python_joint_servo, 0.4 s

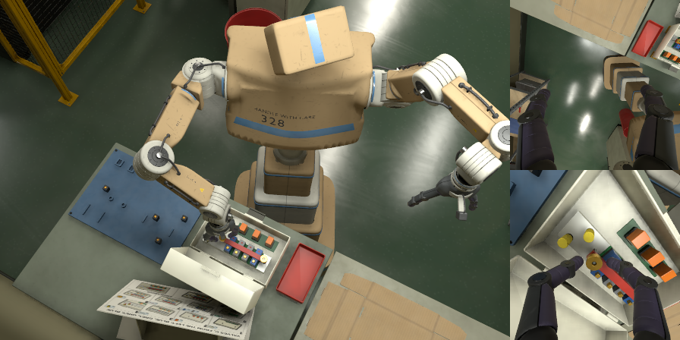R joints 97 22 -121 100 -61 2 57, 371 -205 109, -1 0 -100, -34 94 0, 33, tips 0 -25 146, 0 24 146. L joints 155 3 141 70 85 76 -42, 378 375 517, 0 0 -100, 0 -100 0, 126, tips 0 75 146, 0 -74 147. Torso joints 651. Base. Camera 882 -37 1718, -43 -5 -90, -8 100 -1
right.servo_j([1.690, 0.383, -2.115, 1.753, -1.061, 0.026, 0.995])
right.gripper.move(0.033)
right.move_thumb(0.000, -0.025, 0.146)
right.move_index(0.000, 0.024, 0.146)
left.servo_j([2.703, 0.045, 2.464, 1.214, 1.483, 1.330, -0.732])
left.gripper.move(0.126)
left.move_thumb(0.000, 0.075, 0.146)
left.move_index(0.000, -0.074, 0.147)
torso.move(0.651)
base.move(0.000, 0.000, 0.000)

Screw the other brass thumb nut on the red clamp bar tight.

right.servo_j([1.746, 0.347, -2.210, 1.763, -0.977, 0.060, 0.169])
right.gripper.move(0.032)
left.servo_j([2.704, 0.047, 2.469, 1.213, 1.482, 1.334, -0.730])
